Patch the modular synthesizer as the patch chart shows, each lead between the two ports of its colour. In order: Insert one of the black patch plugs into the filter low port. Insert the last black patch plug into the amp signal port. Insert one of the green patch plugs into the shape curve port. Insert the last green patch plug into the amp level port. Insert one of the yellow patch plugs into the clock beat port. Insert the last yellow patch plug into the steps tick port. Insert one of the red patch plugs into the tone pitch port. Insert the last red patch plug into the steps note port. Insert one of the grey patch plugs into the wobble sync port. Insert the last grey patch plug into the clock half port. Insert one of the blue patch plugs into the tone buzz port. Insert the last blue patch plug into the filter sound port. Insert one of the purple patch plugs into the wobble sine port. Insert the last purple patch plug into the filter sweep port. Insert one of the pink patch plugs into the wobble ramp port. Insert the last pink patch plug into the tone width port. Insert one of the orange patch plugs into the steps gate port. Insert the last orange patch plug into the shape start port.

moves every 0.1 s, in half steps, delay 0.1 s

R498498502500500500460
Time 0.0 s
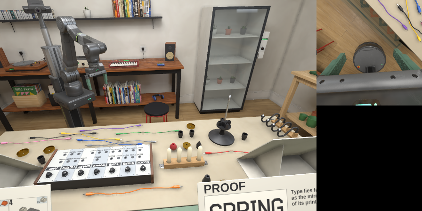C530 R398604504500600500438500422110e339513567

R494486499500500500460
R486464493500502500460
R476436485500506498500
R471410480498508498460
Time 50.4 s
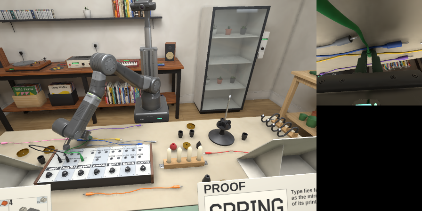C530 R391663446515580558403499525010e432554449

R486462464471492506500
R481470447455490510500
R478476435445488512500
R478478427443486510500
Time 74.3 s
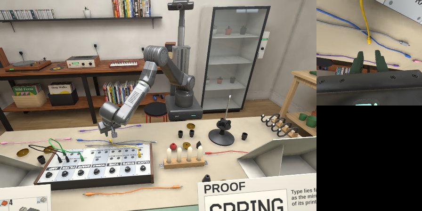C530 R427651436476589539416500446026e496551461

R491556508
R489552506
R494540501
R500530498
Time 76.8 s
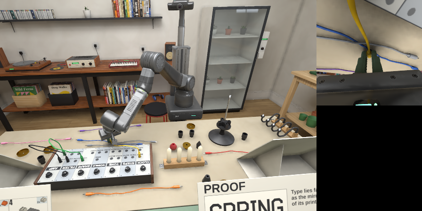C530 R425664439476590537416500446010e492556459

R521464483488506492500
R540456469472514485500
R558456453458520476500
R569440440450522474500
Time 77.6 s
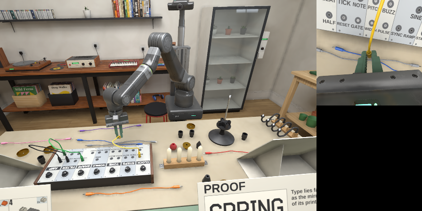C530 R450641417506597477404499471010e504533474

R572472407439524484500
R567490410442524488500
R555508421449522490500
R537530443464516495500
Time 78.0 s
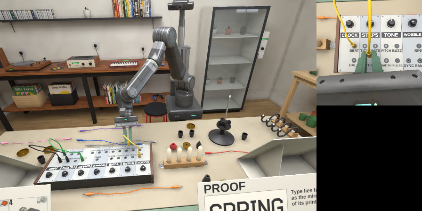C530 R464638398507578438401500489010e508529476

R521542465479510498500
R509530484
R503512493
hold
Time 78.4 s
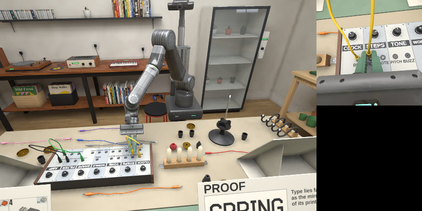C530 R467643393505572431400500493010e507532473

hold
R500502498500500500500
R500504498
R498506498
R498508498
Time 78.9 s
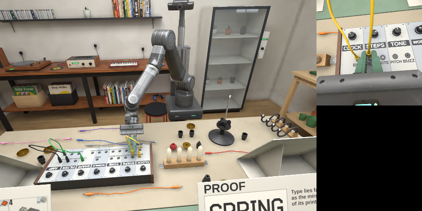C530 R466643393505572431400500493010e506532473

R498510498
R500512498
R500512498
R500512498
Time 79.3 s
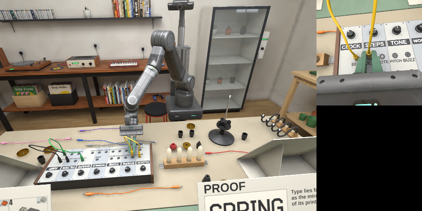C530 R466645394505572431400500493010e505533473

R500510498
hold
hold
R499510496
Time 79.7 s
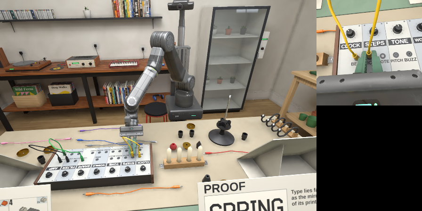C530 R466646394505572430400500493010e505534472

R499516496
R500518498
R500518498
R500518498
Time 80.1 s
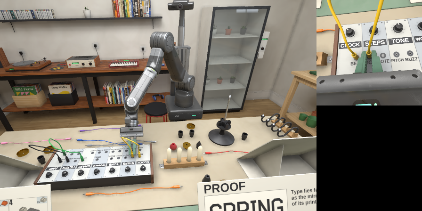C530 R466648394505571430400500493010e504535471

R500516498
hold
hold
R500506498
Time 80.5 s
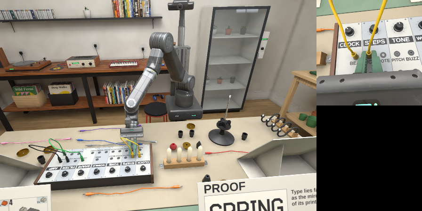C530 R466649394505571430400500493010e504535471

R500502498
R500500498
hold
hold
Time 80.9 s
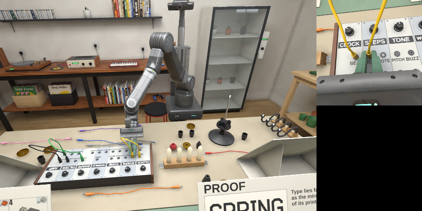C530 R466649394505572430400500493010e504535471

R500500498500500500516
hold
hold
hold
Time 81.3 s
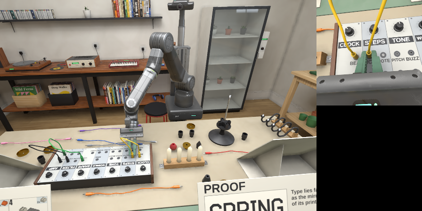C530 R466649394505572430400500493010e504535471

hold
hold
R501494504
R502478518
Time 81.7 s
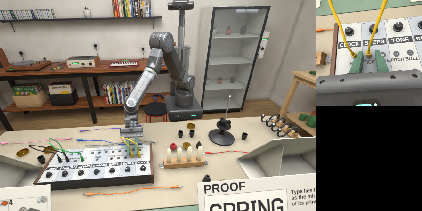C530 R466648394505572430400500493026e504534472

R504460530502498500500
R507448533506498501500
R523450530513498501500
R549466527523500501500
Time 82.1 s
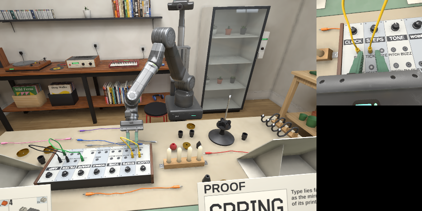C530 R467638401505574432400500492026e510526480

R574484523535502503500
R597496522544506503500
R611504522546512503500
R614508519543518501500
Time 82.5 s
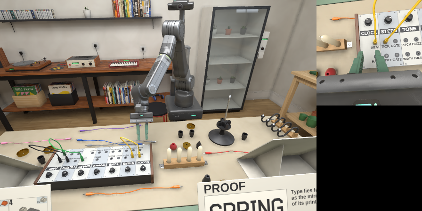C530 R485634407503589454400500495026e526520481

R616512516541524500500
R616516516536532498500
R614518515532538495500
R614520517531542491500
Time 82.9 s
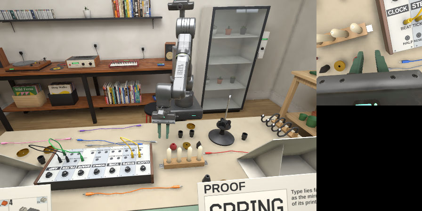C530 R510636411497598482401500516026e540520478

R609518514527542490500
R602516509523540491500
R587512506518536490500
R571510506514528491500
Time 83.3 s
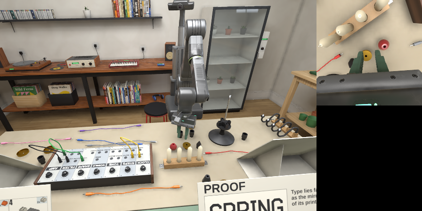C530 R533640415500600501411499545026e549522474

R546506503509518494500
R520504500
R505502497502502498500
hold
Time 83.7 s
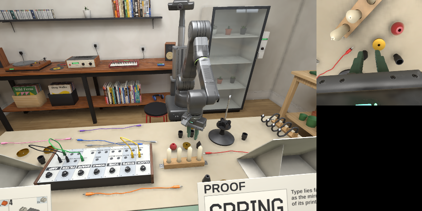C530 R542640416504600507417499555026e551523473

hold
hold
B500501500
B500509500
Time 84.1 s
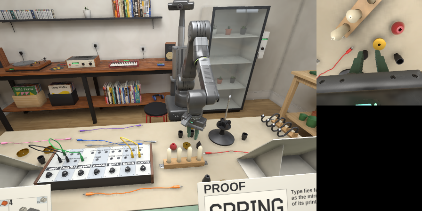C530 R542640416504600507417500555026e551523473

B500524500
B499539500
B499547500
B500547500
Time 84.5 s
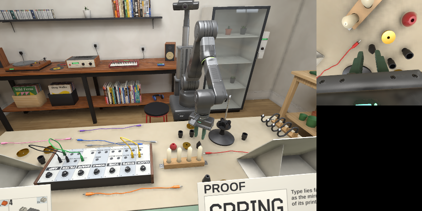C530 R557640417504600507417500555026e566523474

B500539500
B499525500
hold
hold
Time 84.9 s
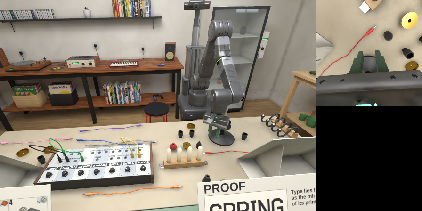C530 R569640418504600507417499555026e578523475

hold
hold
hold
hold
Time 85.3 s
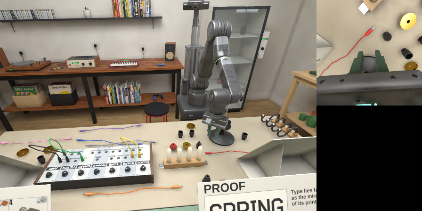C530 R568640418504600507417500555026e577523475

hold
R524508499502508500500
R553512501503516497500
R576514500505524495500
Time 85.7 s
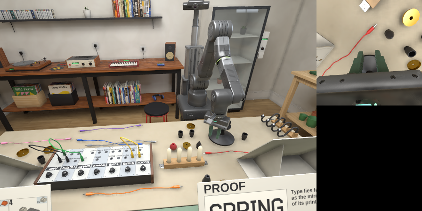C530 R574641418505600508420500560026e580523475

R590516501507530494500
R604518500509534492500
R614516498510536488500
R618512498511538483500
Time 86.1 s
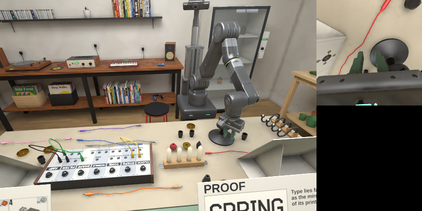C530 R596644419514598511438500578026e588525473

R618508499512540479500
R620502499513540475500
R622500499514540470500
R622504497511540467500
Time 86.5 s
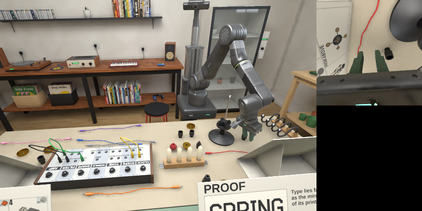C530 R623645419534593513464500593026e595528472

R619506491509540465500
R606510488507536468500
R588516490504530471500
R564524493502520479500
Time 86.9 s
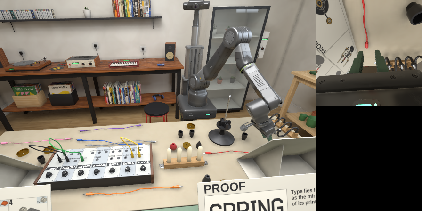C530 R646647418557582506490500600026e601531469

R540528494501512487500
R519520494500506492500
hold
hold
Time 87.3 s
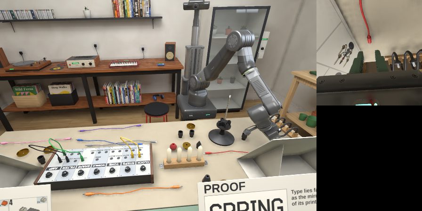C530 R652651417562578503496500600026e603534467

hold
R514522497500498500500
R528544496500496500500
R528552496
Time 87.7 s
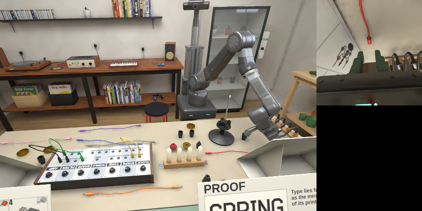C530 R655655418562578504495500600026e605537464

R519550494
R513542495
R508532498
R504518499
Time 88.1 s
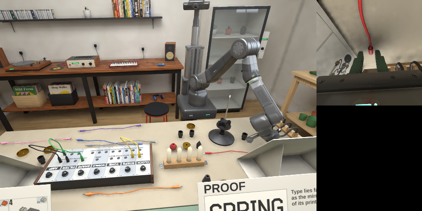C530 R658664417562578504494500600026e609543460

hold
hold
R499502496
hold
hold
R499502496500500500474
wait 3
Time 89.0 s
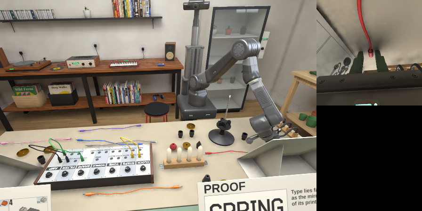C530 R658665417562578503494500600026e609543460

hold
hold
hold
hold
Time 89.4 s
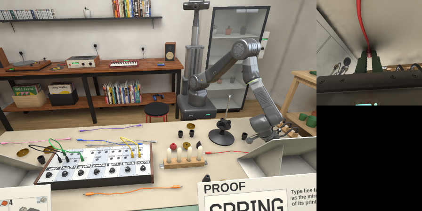C530 R658665417562578503494500600010e609543460

R491478496500496500500
R478450494500494502500
R463428489501490504500
R450418486499488506500
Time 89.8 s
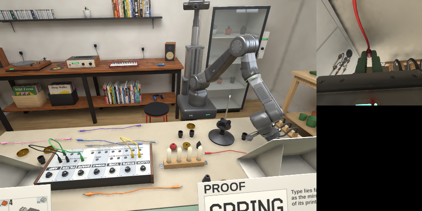C530 R654655417561579506490500599010e605537464

R444418485500488508500
R447426489500488508500
R468458493
R491490496
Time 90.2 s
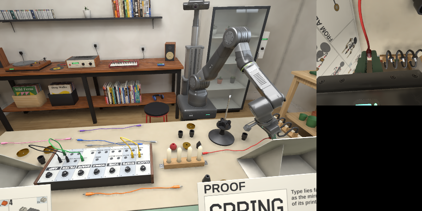C530 R643639415556582510482500598010e598530470

hold
hold
hold
hold
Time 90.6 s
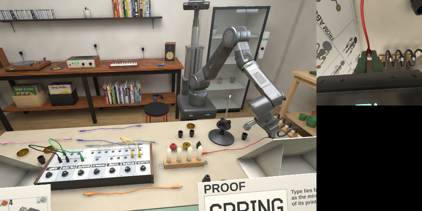C530 R643639415556582510482500598010e598530470

R495496497500498500500
R472468496499492504500
R446436495500488508500
R432418496500486508500
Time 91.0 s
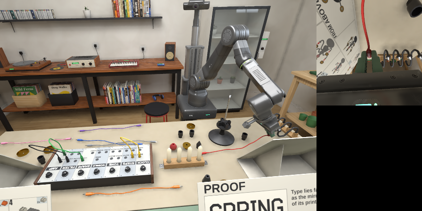C530 R637632415553584512477500597010e595526474

R427414493498484511500
R421410492496482511500
R417406493497482513500
R414404498497482513500
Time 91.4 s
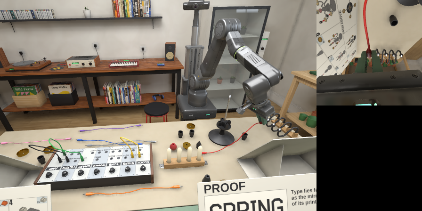C530 R620611414544588516465501594010e587520482

R413406502497482513500
R411412506495484513500
R410416509495484513500
R408416509495484515500
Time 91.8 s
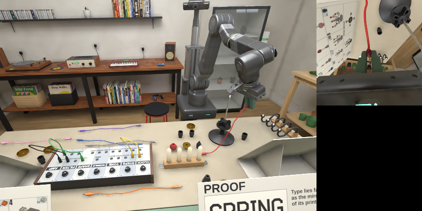C530 R600591417534593517454501589010e581515490

R406418510493484516500
R405422516491484516500
R403424523491484516500
R399426527489484517500
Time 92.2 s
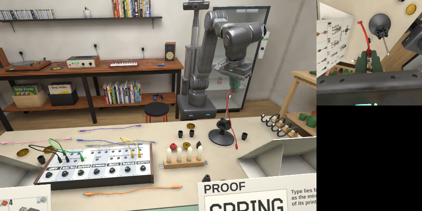C530 R579573421521597514444501583010e576511498

R394432533490486519500
R393436537488486519500
R393438537487484517500
R393446543487484517500
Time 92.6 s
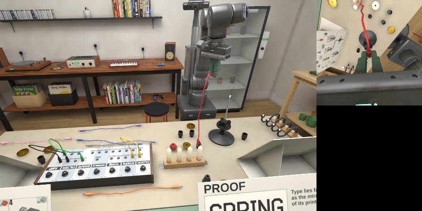C530 R555558430508600506435501576010e572508509

R394456549486484519500
R394470559484484520500
R395484565483482518500
R400504568483478516500
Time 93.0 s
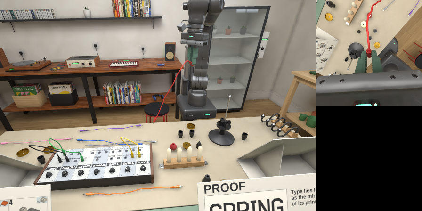C530 R531550443495600493426501567010e571505524

R409528570485476515500
R422556566486472513500
R430578558488470511500
R431596539490472508500
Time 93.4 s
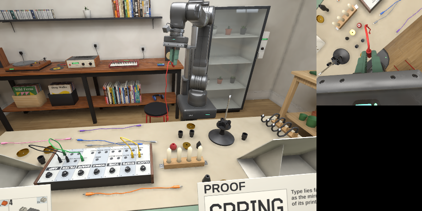C530 R513561458489597481414500550010e574504537

R431606521489472506500
R433606500491472506500
R434602479491472504500
R432596451489474504500
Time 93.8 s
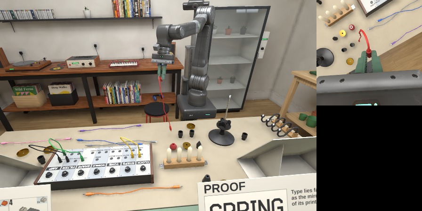C530 R498583460491595471405500531010e570505530

R428588431489478504500
R428582421489480504500
R431578416486482503500
R431572414486484503500
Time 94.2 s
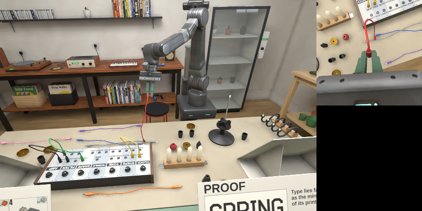C530 R483601444494592462401500515010e553509511

R428564411486484503500
R432560408484486501500
R435560405482486502500
R439560403478488501500
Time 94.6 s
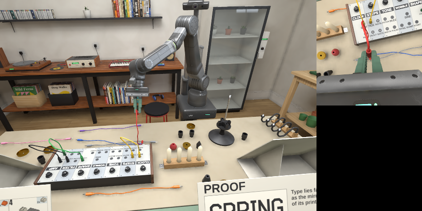C530 R468614425498588452400500503010e535520495

R440562398476488501500
R440566400471490500500
R441572406467492499500
R450572417465492499500
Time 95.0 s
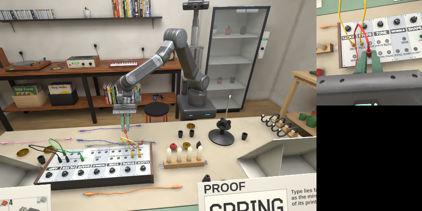C530 R454628404503576435400500495010e519536482

R460572427467494499500
R475566450475498499500
R488556472485500499500
R495532487
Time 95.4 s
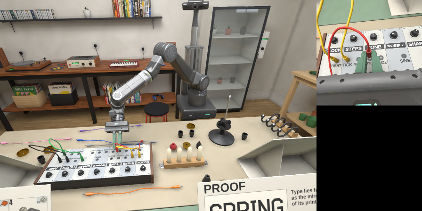C530 R448641393506563423400500492010e508550476

hold
hold
R502504498500500500500
hold
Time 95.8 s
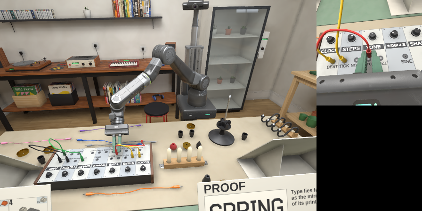C530 R448643393506562422400500492010e507551476

hold
R505504497
R507506496
R507510496
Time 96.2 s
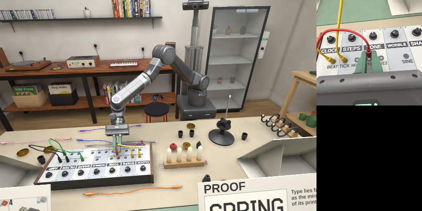C530 R449643393506562422400500492010e507551476

R506516499
R504518499
R502514498
R502514498
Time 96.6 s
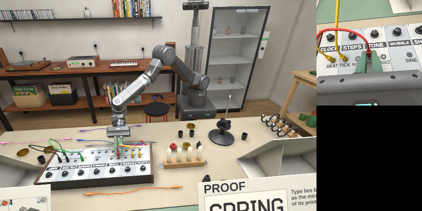C530 R450646393506562422400500493010e507552475

R502516498
hold
hold
hold
